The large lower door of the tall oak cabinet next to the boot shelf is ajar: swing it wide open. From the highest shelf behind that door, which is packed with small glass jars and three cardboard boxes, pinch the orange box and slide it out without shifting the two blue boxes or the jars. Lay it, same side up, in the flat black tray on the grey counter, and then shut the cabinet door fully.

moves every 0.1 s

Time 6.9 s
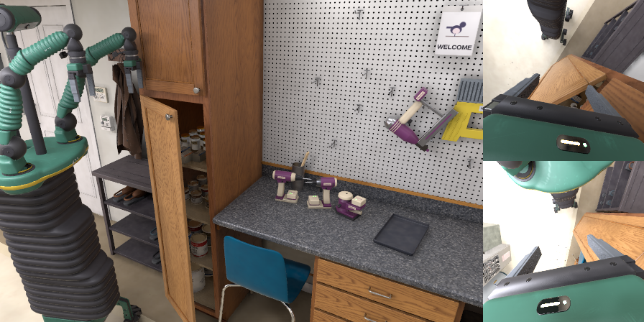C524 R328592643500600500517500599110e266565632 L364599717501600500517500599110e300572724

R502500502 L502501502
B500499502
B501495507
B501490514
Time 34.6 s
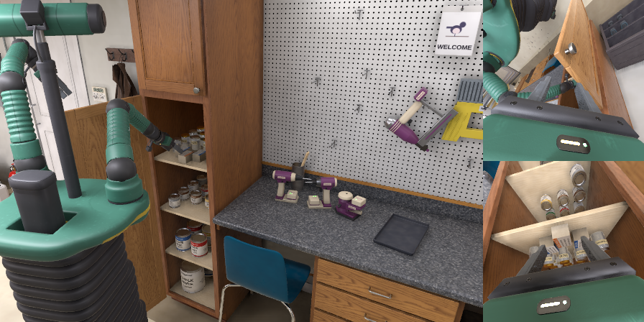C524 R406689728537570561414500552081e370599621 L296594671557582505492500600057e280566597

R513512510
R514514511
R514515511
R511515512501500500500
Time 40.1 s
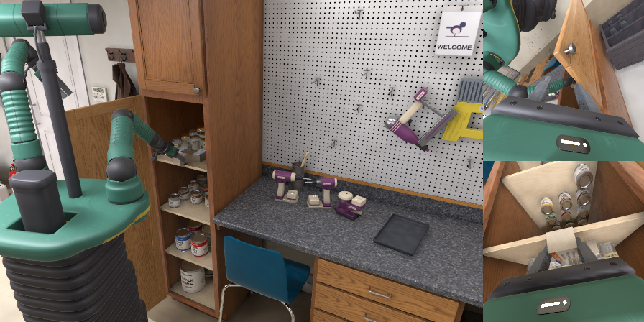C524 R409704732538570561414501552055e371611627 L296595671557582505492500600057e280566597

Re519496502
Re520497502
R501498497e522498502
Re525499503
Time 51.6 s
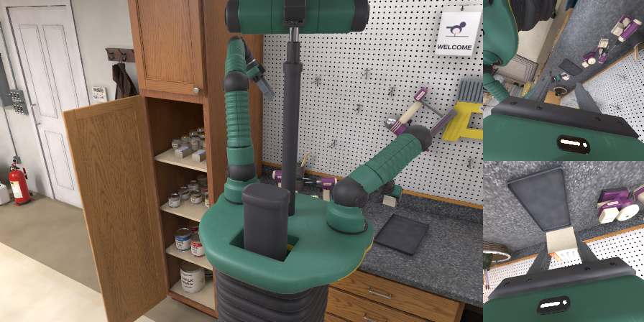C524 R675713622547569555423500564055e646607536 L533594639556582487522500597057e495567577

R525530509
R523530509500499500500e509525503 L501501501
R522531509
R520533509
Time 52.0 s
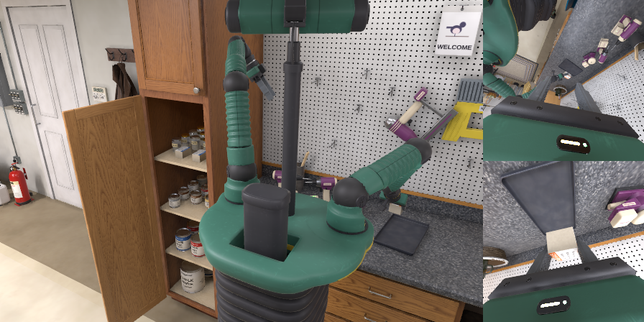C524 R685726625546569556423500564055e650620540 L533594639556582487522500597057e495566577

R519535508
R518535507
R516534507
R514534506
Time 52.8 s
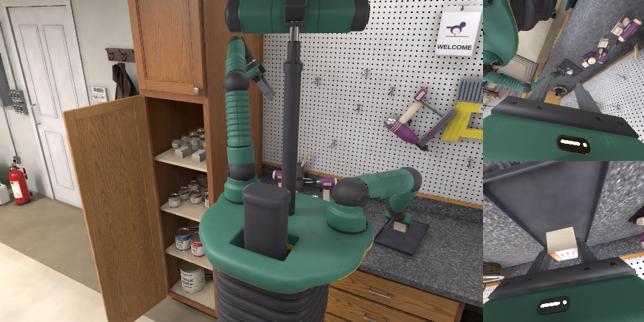C524 R697756630546569556423501563055e649650545 L533594639556582487523500597057e495566576

R505524503
R504519502
R503515501
R502510501
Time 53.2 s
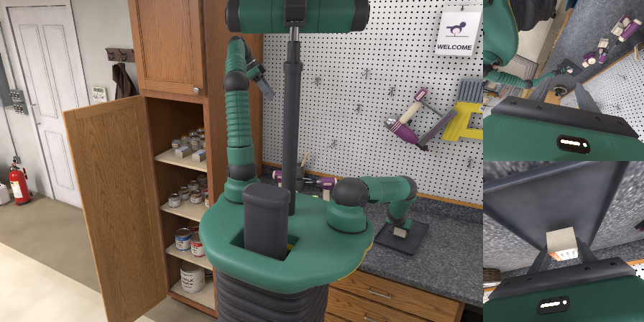C524 R698763630546569556423501563055e647659545 L533594639556582487523500597057e495566576

R502506502
R502504502
hold
hold
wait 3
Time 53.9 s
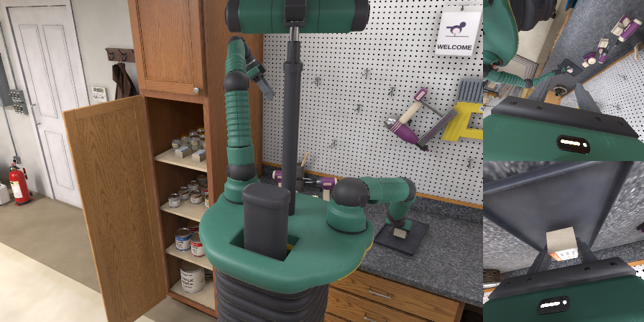C524 R699764630546569556423501563055e646661545 L533594639556582487523500597057e495566576

R502503503
R503504504
R502505503
R502504502
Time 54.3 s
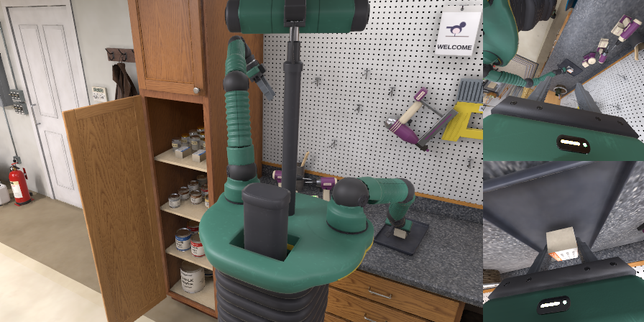C524 R699764631546569556423501563055e645662546 L533594639556582487523500597057e495566576

hold
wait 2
R502502502
R502503502
R501505501
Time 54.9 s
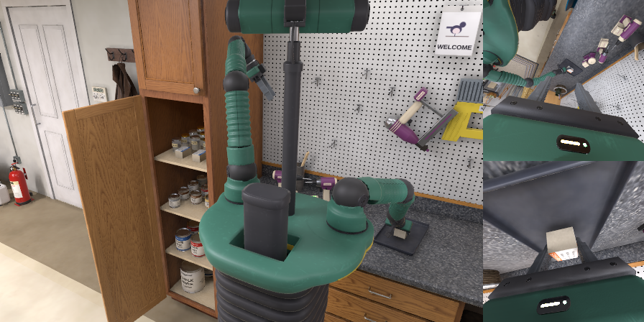C524 R699765631546569556423501563055e645662546 L533594639556582487523500597057e495566576

hold
R501504501
hold
R501504502
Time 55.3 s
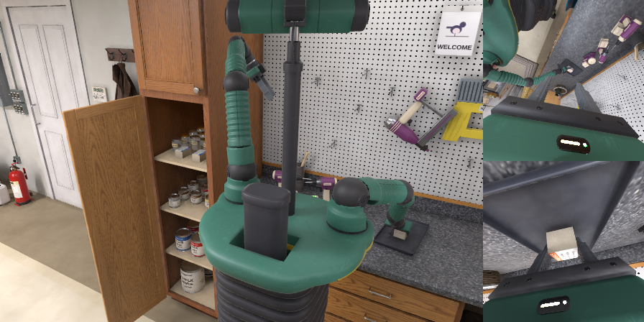C524 R699766631546569556423501563055e645663546 L533594639556582487523500597057e495566576

R501505502
hold
R501505502
R502505502
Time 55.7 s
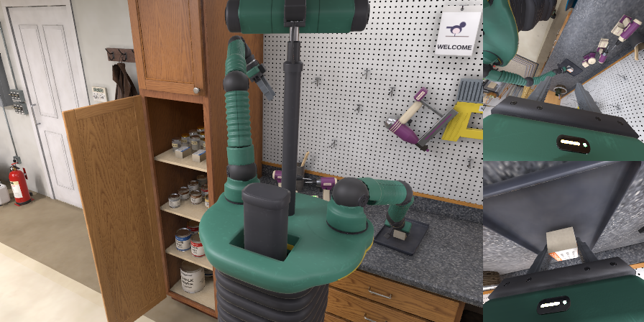C524 R699767631546569556423501563055e644665546 L533594639556582487523500597057e495566576

R501505501
R501505501
hold
R501504502
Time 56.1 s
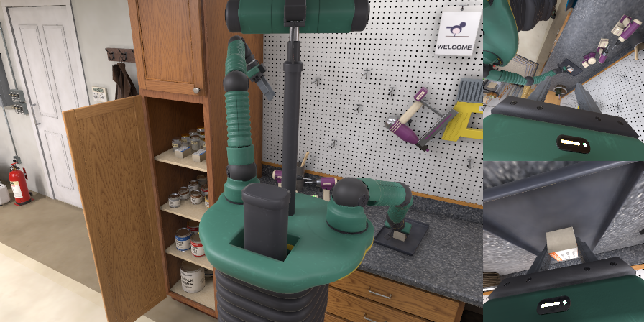C524 R699768631546569556423501563055e644666546 L533594639556582487523500597057e495566576

R501505502
R502505502
R501501502
R502501502
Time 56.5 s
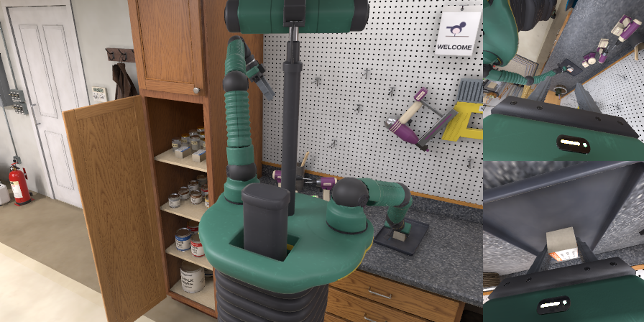C524 R698768631546569556423501563055e643666547 L533594638556582487523500597057e495566576

hold
hold
hold
hold
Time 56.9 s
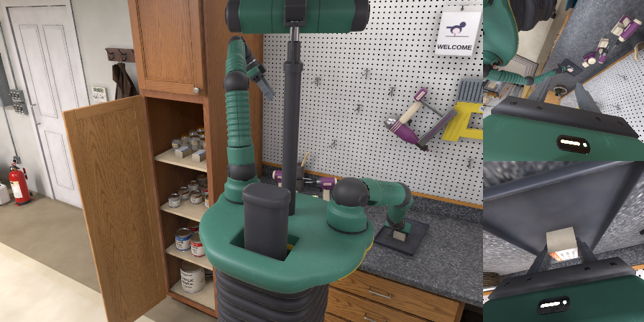C524 R699768631546569556423501563055e643666547 L533594639556582487523500597057e495566576

R502502501
R503503501
R503504501
R502504501
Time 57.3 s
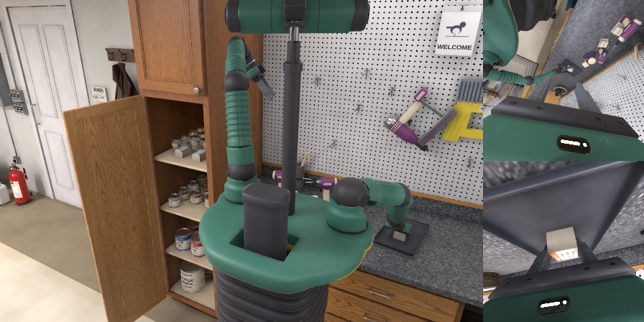C524 R699768631546569556423501563055e643667547 L533594639556582487523500597057e495566576

hold
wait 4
R502501503
hold
hold
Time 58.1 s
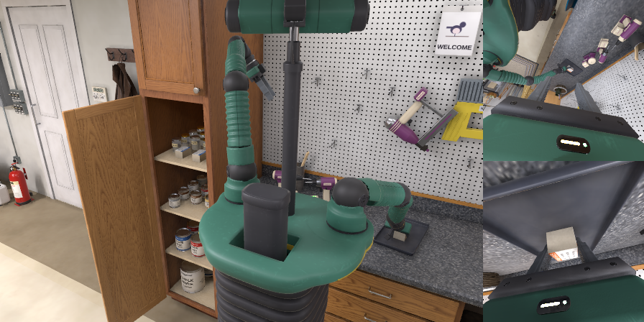C524 R699768631546569556423501563055e643666547 L533594639556582487523500597057e495566576

R502502501
hold
R502502502500500500529
hold
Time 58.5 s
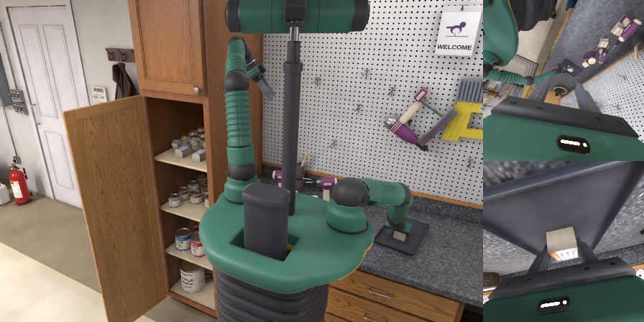C524 R699768631546569556423501563056e643666547 L533594639556582487523500597057e495566576

hold
hold
R501504501
R500503500
